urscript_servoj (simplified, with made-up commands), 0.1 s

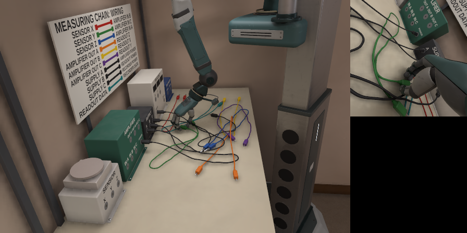R joints -48 81 119 -59 -19, 306 278 16, 19 -9 -98, 45 89 1, 24, tips 15 28 123, 23 67 125, 6 67 125. Torso joints 848. Base. Camera -381 1036 567, 62 -65 -44, -75 -66 -9
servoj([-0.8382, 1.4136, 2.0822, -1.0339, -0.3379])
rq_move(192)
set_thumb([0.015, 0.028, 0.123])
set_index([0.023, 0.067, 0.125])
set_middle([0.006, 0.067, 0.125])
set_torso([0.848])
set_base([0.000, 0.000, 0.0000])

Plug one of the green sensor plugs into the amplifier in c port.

servoj([-0.8385, 1.4188, 2.0816, -1.0339, -0.3389])
rq_move(217)
set_thumb([0.016, 0.035, 0.122])
set_index([0.023, 0.065, 0.125])
set_middle([0.007, 0.064, 0.124])
set_base([0.000, 0.000, -0.0006])
